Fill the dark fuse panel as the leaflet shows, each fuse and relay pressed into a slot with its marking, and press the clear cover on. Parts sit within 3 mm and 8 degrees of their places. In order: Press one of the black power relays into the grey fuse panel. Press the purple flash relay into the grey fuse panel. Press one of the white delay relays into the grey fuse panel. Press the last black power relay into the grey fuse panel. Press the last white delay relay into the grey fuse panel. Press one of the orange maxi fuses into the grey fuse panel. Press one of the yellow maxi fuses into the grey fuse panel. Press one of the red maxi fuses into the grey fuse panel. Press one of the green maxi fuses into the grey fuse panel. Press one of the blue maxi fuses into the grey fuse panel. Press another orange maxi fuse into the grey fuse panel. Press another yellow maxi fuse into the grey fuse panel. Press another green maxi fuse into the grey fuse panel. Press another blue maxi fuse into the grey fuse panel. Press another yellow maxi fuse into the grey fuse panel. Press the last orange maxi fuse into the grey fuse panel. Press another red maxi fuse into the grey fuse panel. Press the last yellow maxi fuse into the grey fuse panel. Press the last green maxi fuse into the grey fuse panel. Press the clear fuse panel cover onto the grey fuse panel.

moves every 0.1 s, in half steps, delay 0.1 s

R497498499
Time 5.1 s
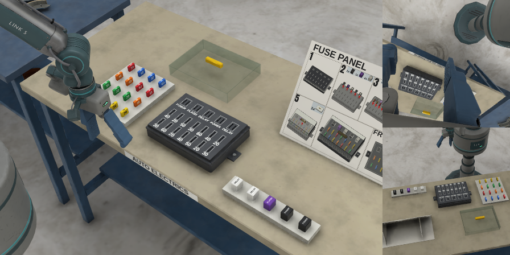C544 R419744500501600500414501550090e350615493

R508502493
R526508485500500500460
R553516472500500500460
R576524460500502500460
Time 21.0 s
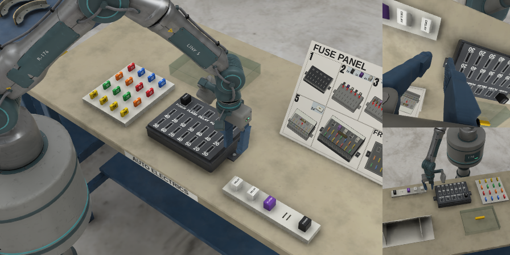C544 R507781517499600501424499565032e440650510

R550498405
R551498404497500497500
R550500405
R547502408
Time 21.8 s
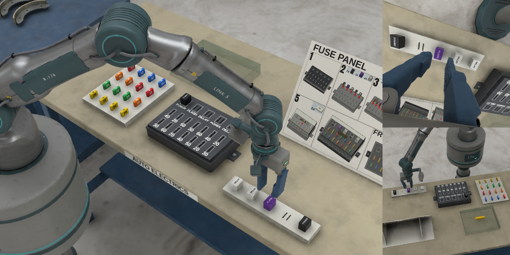C544 R526787484499600500424500565032e450666492

R497518497
R497504500
hold
hold
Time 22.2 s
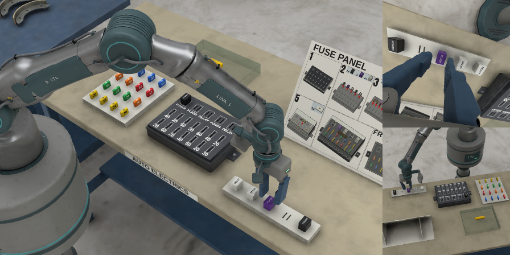C544 R526790483500600499424500565032e451667492

R496508498
R496518495
R496528495
R499530498502500499500
R499526498
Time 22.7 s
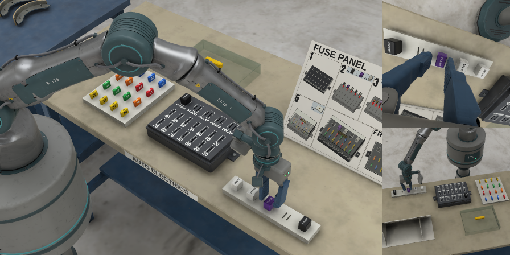C544 R526795483500600499424500565032e452671491

R500516497
hold
R499498498
hold
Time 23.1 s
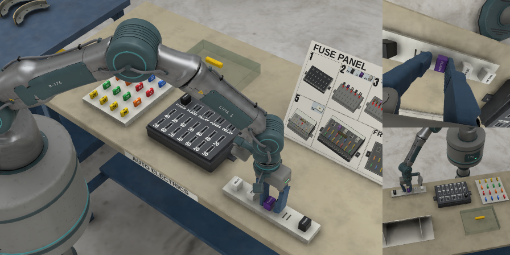C544 R526798482500600500424500565032e453673491

R497498500500500500468
hold
hold
R497496500
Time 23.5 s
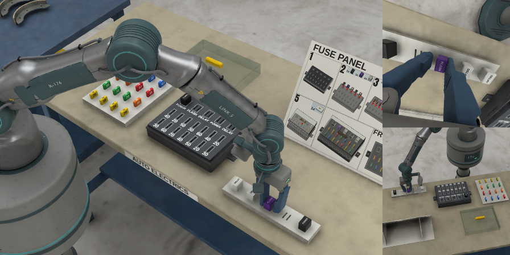C544 R526798482500600500424500565021e453673491

hold
hold
R497486500
R497464500
R494438505
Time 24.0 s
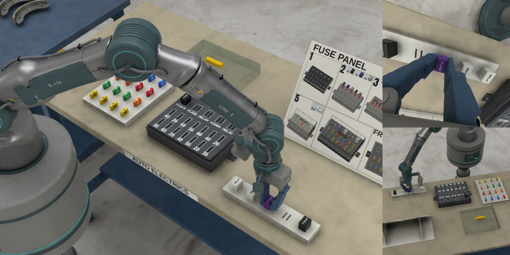C544 R526795482500600500424500565020e452671491

R489416515
R479416537
R466434561
R453460583
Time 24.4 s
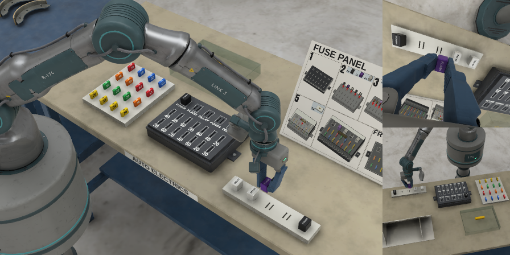C544 R522780490501600500424501565020e446658495

R449480594
R447492598
R447498598
R447496598501500502500
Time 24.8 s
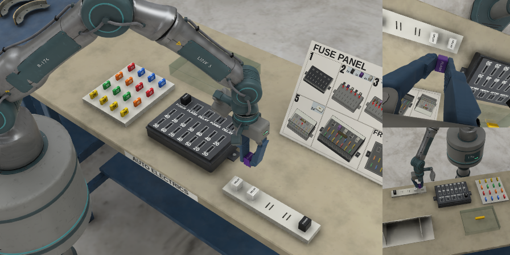C544 R512778510500600499424501565020e441650506

R447496598
R446496600503500503500
R445498598
R446498597
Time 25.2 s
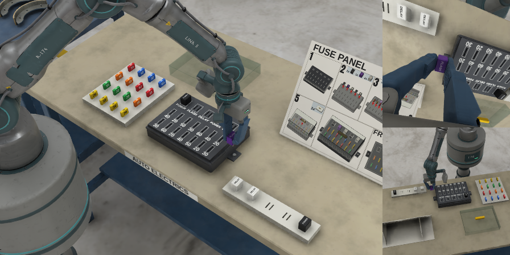C544 R501778531499600500424499565020e436646517

R447498597
R448496599503500500500
R448496599
R447496597
